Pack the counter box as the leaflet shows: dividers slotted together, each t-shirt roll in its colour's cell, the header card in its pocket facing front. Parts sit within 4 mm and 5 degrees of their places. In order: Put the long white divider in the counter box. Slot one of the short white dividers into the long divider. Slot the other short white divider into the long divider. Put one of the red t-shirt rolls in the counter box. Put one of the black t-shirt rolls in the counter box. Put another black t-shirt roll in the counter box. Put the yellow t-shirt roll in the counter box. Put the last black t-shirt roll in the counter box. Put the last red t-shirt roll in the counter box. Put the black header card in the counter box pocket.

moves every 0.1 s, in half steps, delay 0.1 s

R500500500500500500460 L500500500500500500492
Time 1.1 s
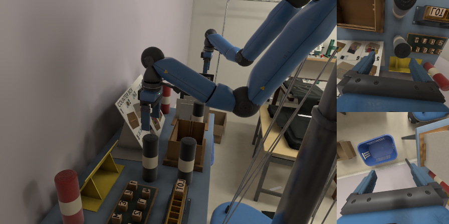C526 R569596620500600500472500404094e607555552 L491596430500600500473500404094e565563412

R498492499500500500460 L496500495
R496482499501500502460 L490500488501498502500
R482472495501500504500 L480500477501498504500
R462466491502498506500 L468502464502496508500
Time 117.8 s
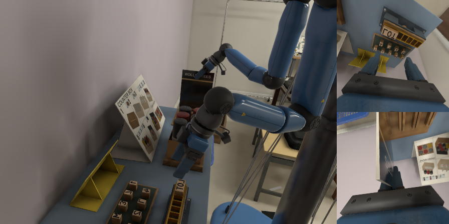C526 R547595577437577512480499402006e630571508 L514605380461592498504500400068e611570407

R487444485502492501500
R475448466502484501500
R457454442500476500500
R445462425498472501500
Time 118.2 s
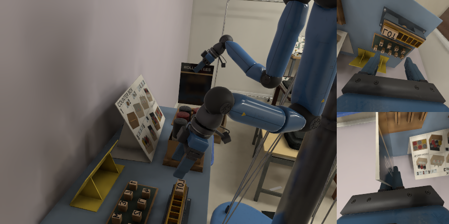C526 R543583572436577509488501401006e628571511 L514605381461592498504500400068e611570407

R441470416500468500500
R440476414500464500500
R441480418498462501500
R444484419498462501500
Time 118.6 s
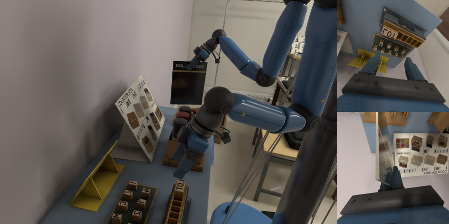C526 R530577554436577493512501401006e623570514 L514605380461592498504500400068e611570407

R448486420500464500500
R451486421500464500500
R453486422498462501500
R454484424498462501500
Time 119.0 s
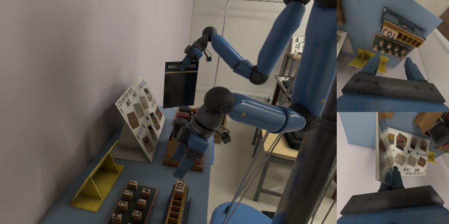C526 R519574536441577475539501408006e615569517 L514605381461592498504500400068e611570407

R456482424500464500500
R456482424500464500500
R459482423498464501500
R465482419498464501500
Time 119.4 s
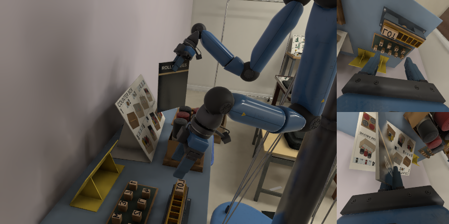C526 R509570520450577460563500422006e604566518 L514605380461592498504500400068e611570407

R474482414500464500500
R485482410500464500500
R501482408500464500500
R514482404500464500500
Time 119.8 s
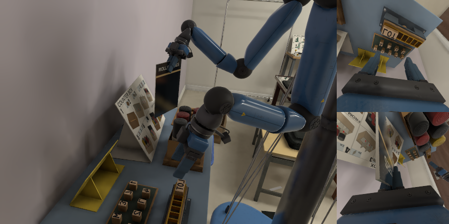C526 R504567500463577448582500443006e594562516 L514605381461592498504500400068e611570407

R526484402498464501500
R531484403498466501500
R531490411500470500500
R528498422500476500500
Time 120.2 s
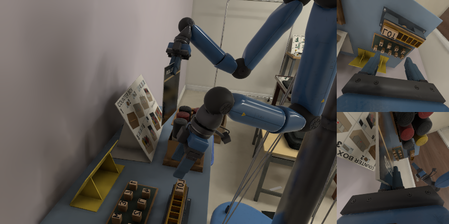C526 R509563479478577440594500466006e590561511 L514605380461592498504500400068e611570407

R523508439498482501500
R517516455500486500500
R511518474500492500500
R505518490500496500500
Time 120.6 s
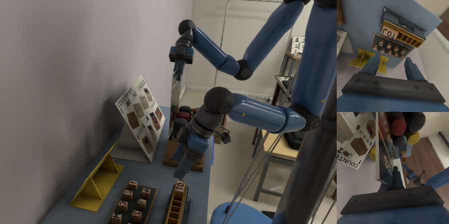C526 R514566466486577438598500478006e591561506 L514605380461592498504500400068e611570407

R503512497
hold
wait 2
R500500500
R504504501
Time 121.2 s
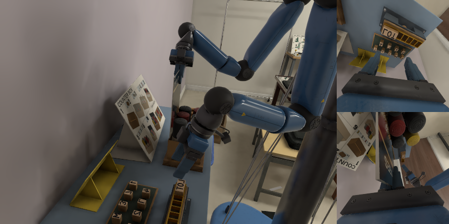C526 R514568466487577437598500479006e592562506 L514605380461592498504500400068e611570407

R504508501
R502510501
R500508500
R498506501
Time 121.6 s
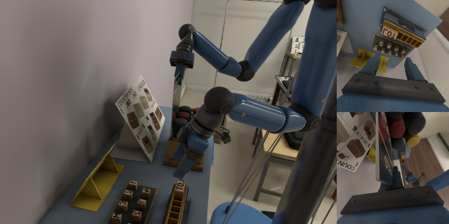C526 R515570466487577437598500479006e593562506 L514605380461592498504500400068e611570407

R494504502
R492504502
R494506502
R498508501
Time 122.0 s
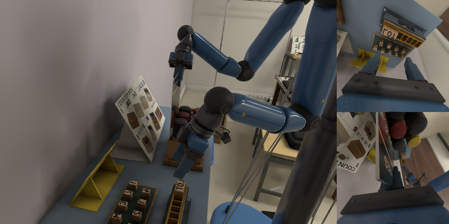C526 R514571466487577437598500480006e593562506 L514605380461592498504500400068e611570407

R500510500
R500512500
R500512500
R500510500
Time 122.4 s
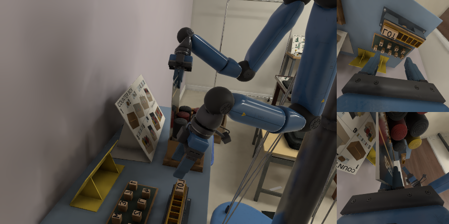C526 R514573466487577437598500480006e593562506 L514605380461592498504500400068e611570407

R500510500
R502510499
R502506499
hold
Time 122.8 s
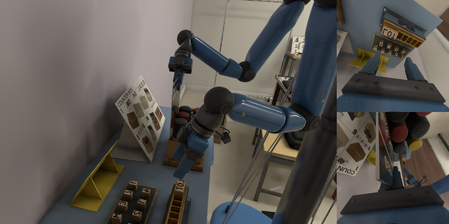C526 R514576466487577437598500479006e595563506 L514605380461592498504500400068e611570407

hold
R500506500
R499516498
R502530499
R502544501
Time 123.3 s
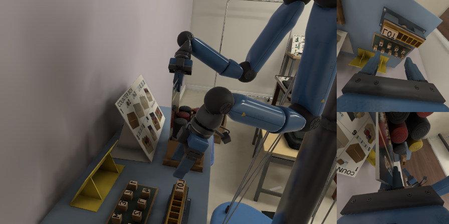C526 R514577466487577437598500479006e595563506 L514605380461592498504500400068e611570407

R502556499
R499562498
R499556498
R500546500
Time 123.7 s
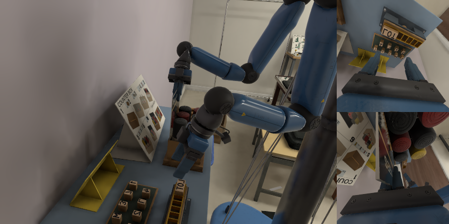C526 R514589465487577437598500480006e599565506 L514605380461592498504500400068e611570407

R501534502
R501522502
R501510502
hold
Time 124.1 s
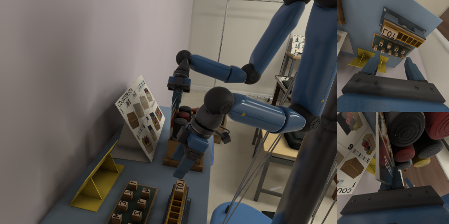C526 R514597465487577437598500479006e601565506 L514605380461592498504500400068e611570407

hold
hold
R500500500
hold
hold
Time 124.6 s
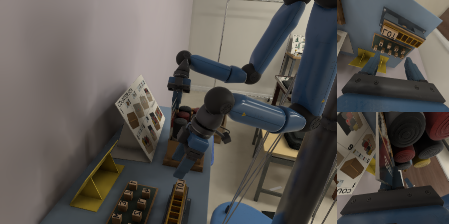C526 R514597465487577437598500479006e601565506 L514605380461592498504500400068e611570407

hold
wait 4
R500500500500500500516
hold
hold
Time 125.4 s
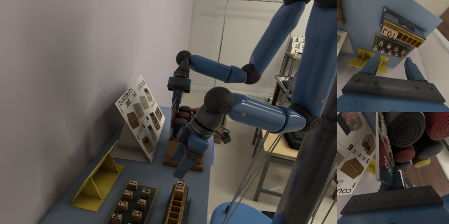C526 R514597465487577437598500479008e601565506 L514605380461592498504500400068e611570407

hold
R500496500
R501490502
R501480502
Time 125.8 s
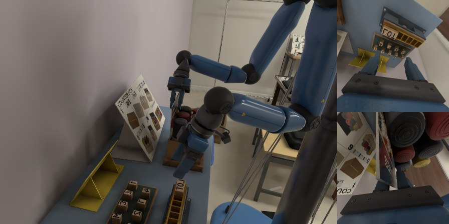C526 R514597466487577437598500479022e601565506 L514605380461592498504500400068e611570407

R500462500
R501446498
R504436499
R511436503
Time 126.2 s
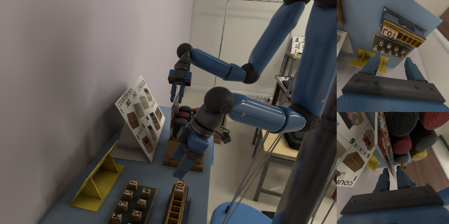C526 R514587466486577437598501479022e599565506 L514605380461592498504500400068e611570407

R531450507
R555470508
R579488511
R593500515
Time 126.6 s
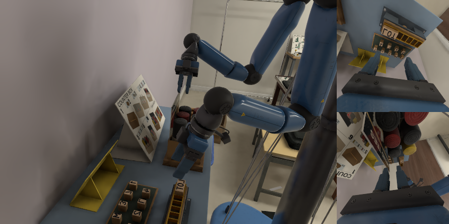C526 R523578467486577438598501479022e602566506 L514605380461592498504500400068e611570407

R600510517
R597516516
R586516515
R576514514
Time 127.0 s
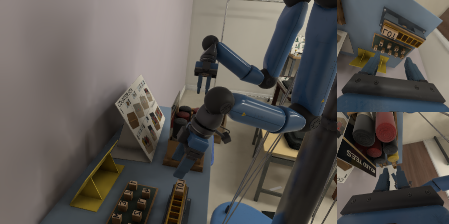C526 R544580471486577438598501479022e621570507 L514605381461592498504500400068e611570407

R563512514
R547510511
R533506506
R520504504
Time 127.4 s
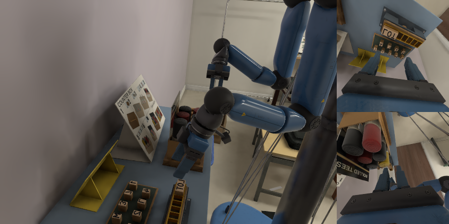C526 R556583474486577437598501479022e636570507 L514605380461592498504500400068e611570407

R509502501
hold
hold
hold
